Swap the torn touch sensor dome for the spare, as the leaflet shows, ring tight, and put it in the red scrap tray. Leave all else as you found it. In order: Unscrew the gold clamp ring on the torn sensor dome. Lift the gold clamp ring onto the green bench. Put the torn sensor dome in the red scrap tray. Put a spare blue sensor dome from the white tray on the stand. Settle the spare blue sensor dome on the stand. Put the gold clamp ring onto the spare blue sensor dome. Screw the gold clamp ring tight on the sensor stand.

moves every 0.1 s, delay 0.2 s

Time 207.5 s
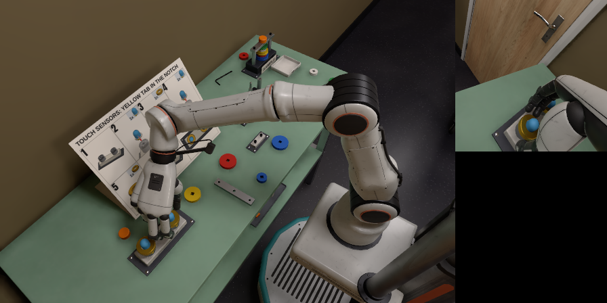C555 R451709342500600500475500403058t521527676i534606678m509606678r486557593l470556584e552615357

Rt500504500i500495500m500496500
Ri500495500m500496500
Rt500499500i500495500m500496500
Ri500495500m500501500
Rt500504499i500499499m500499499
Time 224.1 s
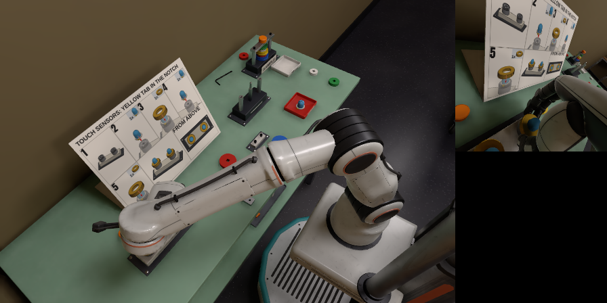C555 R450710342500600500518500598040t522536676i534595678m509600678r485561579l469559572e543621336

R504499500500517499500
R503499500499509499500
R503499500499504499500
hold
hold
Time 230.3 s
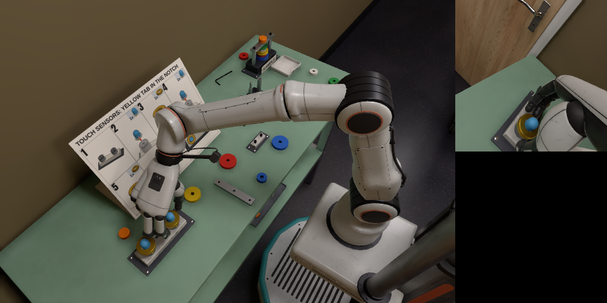C555 R450709342500600501461501408060t521526676i534607678m509607678r486557594l470555584e558613356

R501499501499495499500
R501499500
hold
hold
Rt500505500i500495500m500495500
hold
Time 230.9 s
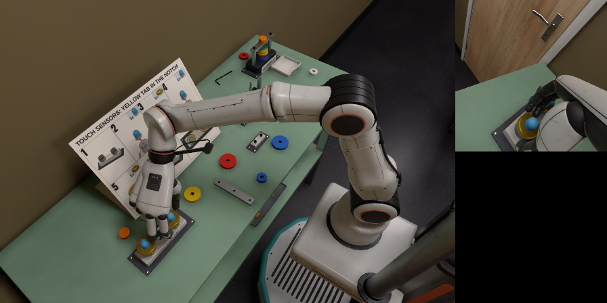C555 R450709342501600500475500403060t521526676i534607678m509607678r486557594l470555584e551616357

Ri500495500m500494500
Rt500503500i500495500m500494500
Rt500503500i500495500m500494500
Rt500504500i500495500m500494500
Rt500499500i500495500m500500499
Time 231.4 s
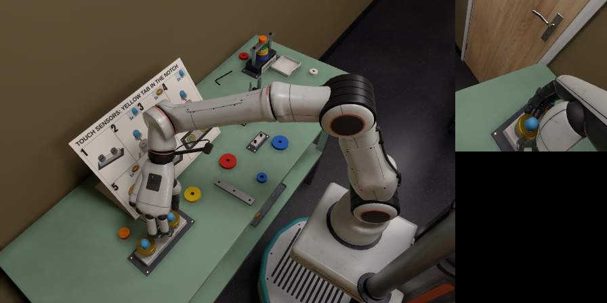C555 R450709342501600500475500403046t521531676i534599678m509599678r486557594l470555584e551616357

Rt501504499i500498499m500496498
Rt502518497i499493498m499490497r500500497l500501498
Rt503530492i498487496m499484495r500500496l501500496
Rt503534490i498484496m499482494r500500496l501501496
Rt503534490i498483496m499481493r500500496l501501496
Rr500500496l501501496
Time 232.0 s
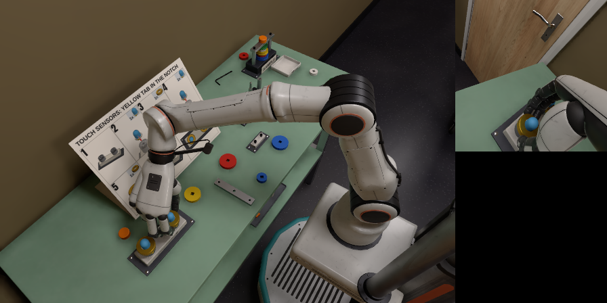C555 R450709342501600500475500403040t522535676i534596678m509597678r486557590l470556581e551616357

Rr500501496
Rt502531491i498485496m500482494r500501496l500501497
Rt501524494i498488497m500486495r499501496l500501497
Ri498489497r499501496l500501497
R501499501500501500500t501524494l500501497
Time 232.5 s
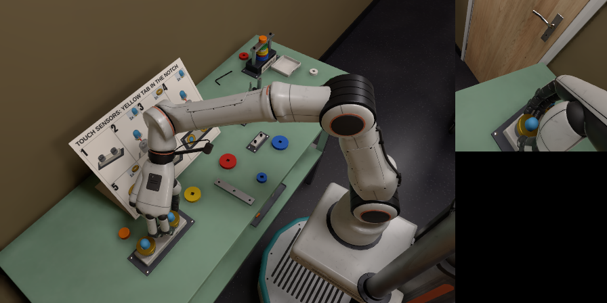C555 R450709342501600500475500403040t522534676i534595678m509596678r486558584l470558576e551616357

R501499501500503500500r500502498
R501499501501506500500t501525494i499487497l500501499
R501498500501510500500t502529492i498486496m500484494r500502499
R501498501500512501500t502532491i498484496m499482494r499502499
R501498501500512501500i498485496
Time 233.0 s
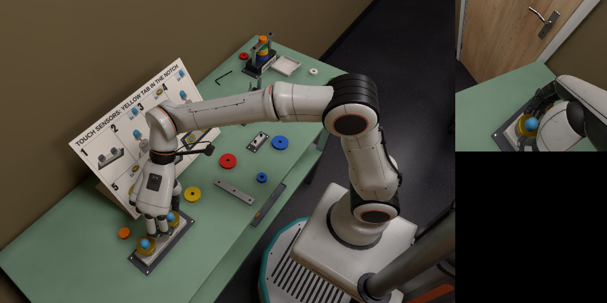C555 R450709342502600500466501406041t521534676i534595678m509597678r486560580l469559572e553615357

R501499501500512501500
R501499501500512500500t503534490i497484495m500481493
R501498501501512500500
R501498501501512501500
R501498501501512501500
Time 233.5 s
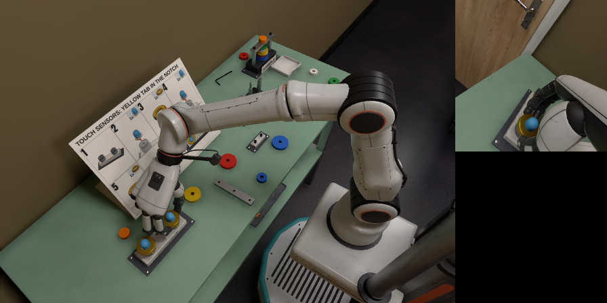C555 R450709342502600499446501416040t521534676i533595678m509597678r485561580l469560572e560612355

R501498501500511501500
R501499501500511500500
R501498501501512500500
R501498501501512501500
R501498501501512501500
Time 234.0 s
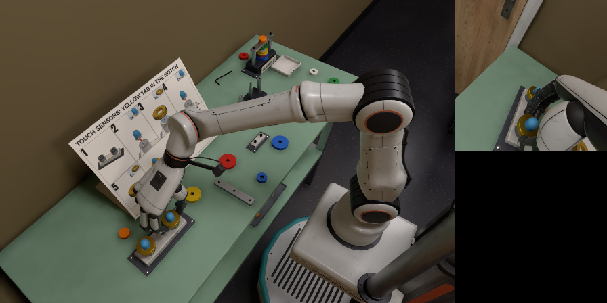C555 R450709342502600499429501430040t521534676i533595678m509597678r485561580l469560572e566610354

R501498501500512500500
R501498501500512500500
R501498501501512501500
R501498501501512501500
R501498501501511500500
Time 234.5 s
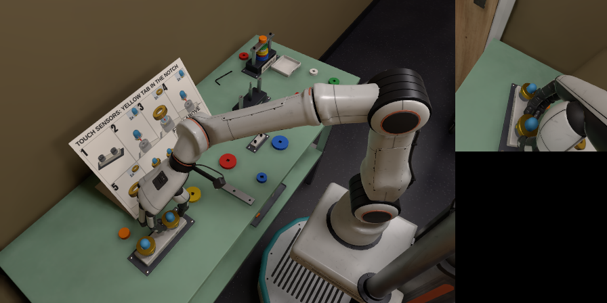C555 R450709342502600499416501446040t521534676i533595678m509596678r485561580l469560572e570609352

R501498501500511500500
R501498501500512500500
R501498501501512500500
R502498501501512500500
R502498501501512500500
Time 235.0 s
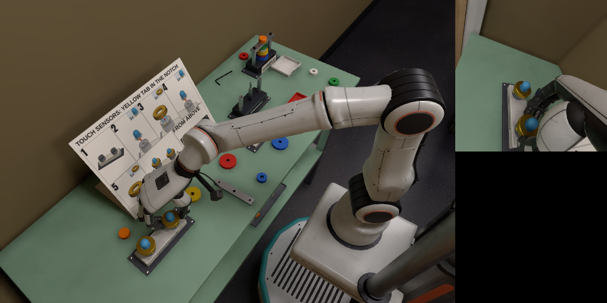C555 R450709342501600499406501466040t521534676i533595678m509596678r485561580l469560572e575608351

R501498501501511500500
R502498501501511500500
R502498501500512500500
R502498501500512500500
R501498501501512500500
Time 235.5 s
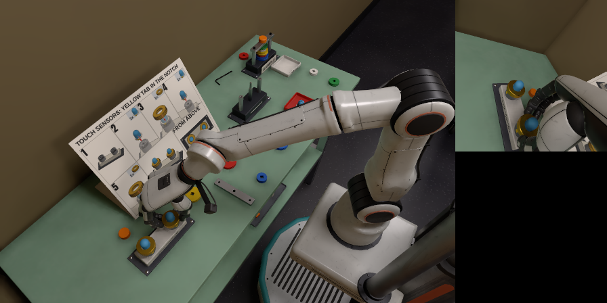C555 R450709342501600499401501487040t521535676i533596678m509597678r485561580l469560572e578608350

R501498501501512500500
R502498501501511500500
R502498501501511500500
R501498501501512500500
R501498501500512500500
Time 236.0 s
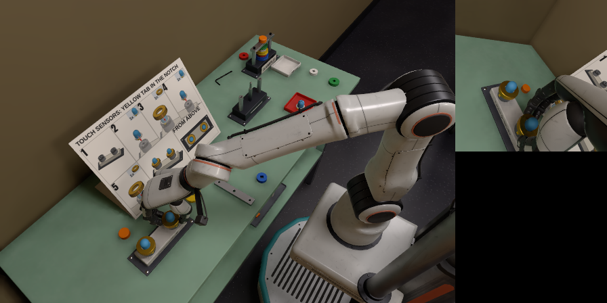C555 R450709342500600499400500509040t522535676i533596678m509597678r485561580l469560572e580607349

R502498501500512500500
R502498501501512499500t502532491i498485496m499482494
R501498501501512499500
R502498501500512500500t503534490i498484496m499481493
R502498501500512500500
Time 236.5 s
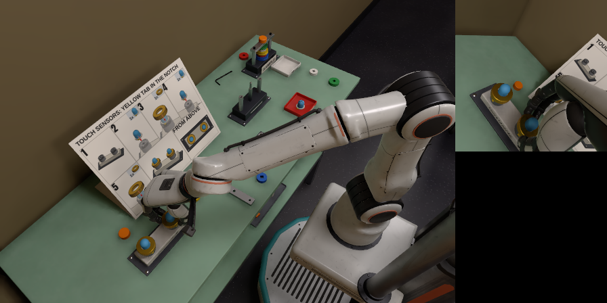C555 R450709342500600499405501531040t520535676i534595678m510597679r485561580l469560572e579608349

R502499501501512499500
R502498501501511499500
R502498501500508499500
R502498502500506499500t508534490
R502498502500505499500
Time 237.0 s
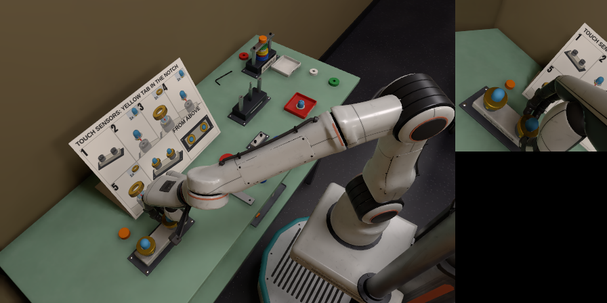C555 R450709342500600499413500549040t517535676i535594678m510597679r485561580l469560572e577608347

R501499500500500500500
hold
hold
hold
Rt509534490
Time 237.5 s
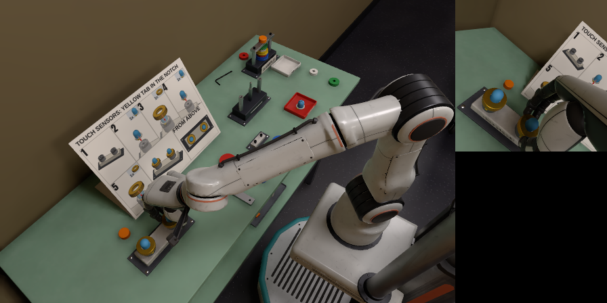C555 R450709342500600499414500551040t519534676i535594678m510597679r485561580l469560572e576608347

hold
R501499501500502500500
R501499501500503500500
R501499501500504500500
R502499501500505500500
hold
Rt510534489m498480492
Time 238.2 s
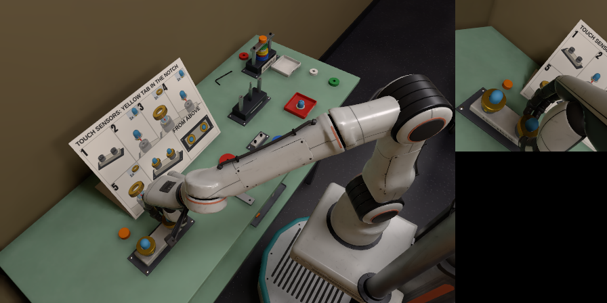C555 R450709342500600500416500555040t519535676i535594678m510597679r485561580l469560572e575608347

hold
hold
R501499500500503500500
R501499500500505500500
R501499501500505500500
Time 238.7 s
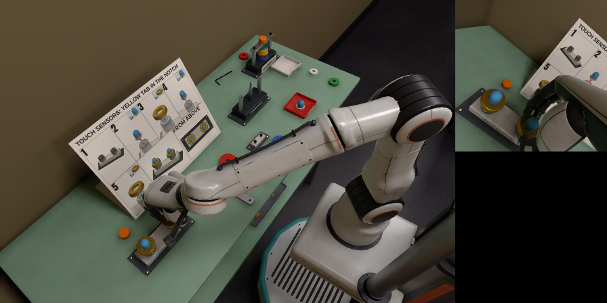C555 R450709342500600500417500556039t521535676i535595678m508597678r485561580l469560572e575608347

R501499501499505500500
hold
Ri496484495m500481493
hold
hold
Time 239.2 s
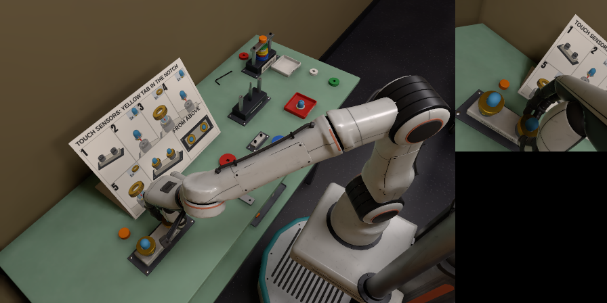C555 R450709342499600499420500560039t521535676i534595678m508597678r485561580l469560572e574608347

R501499500500503500500
R501499500500505500500
R501499500500505499500
R501499501500505499500
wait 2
R501498500500503500500
